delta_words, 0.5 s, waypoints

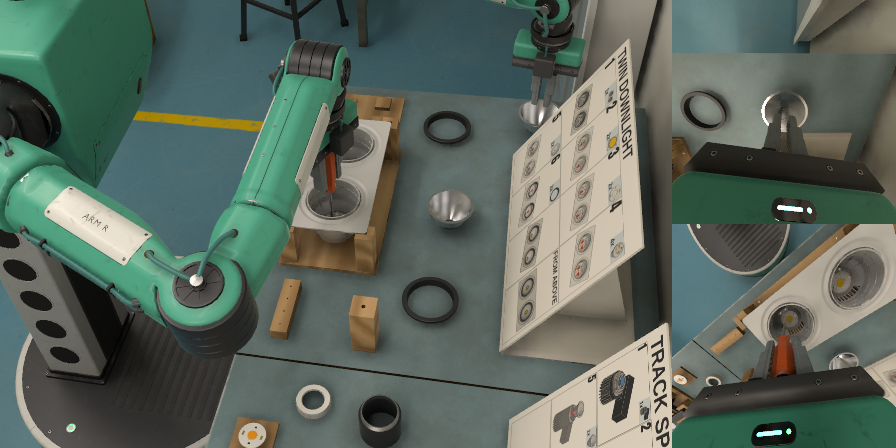R -71 919 930, 0 100 2, 61 -1 80, 25. L 300 987 1172, 0 100 0, 93 0 -36, 9. Base. Camera 1868, -5 74 67, 100 6 0

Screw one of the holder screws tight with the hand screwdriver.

R up 1 near 1 ccw 13 close 25 L right 0 open 1 B500500500
